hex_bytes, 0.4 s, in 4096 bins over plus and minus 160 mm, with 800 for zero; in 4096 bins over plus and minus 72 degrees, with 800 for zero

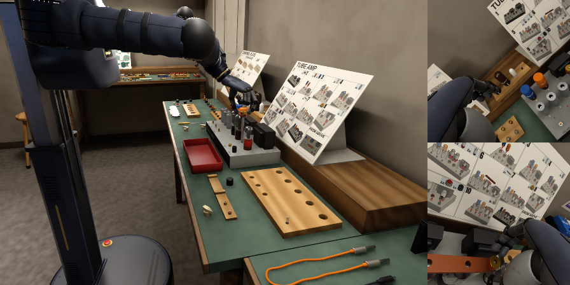R 107 268 956, 11 99 -3, 97 -11 -23, 31, tips 15 24 124, 24 70 125, 7 70 125, -10 40 66, -21 39 60. L -17 136 1246, 0 100 0, -100 0 -6, 96, tips 15 12 123, 21 -106 124, 4 -106 125, -13 -107 122, -28 -104 102. Base. Camera 450, 0 38 92, 100 0 0

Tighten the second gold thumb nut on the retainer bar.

7F77F080280C8892FEAD5800800800800800800800800800800800800800800800800800800800800800000800800800800800800800800800800800800800800800800800800
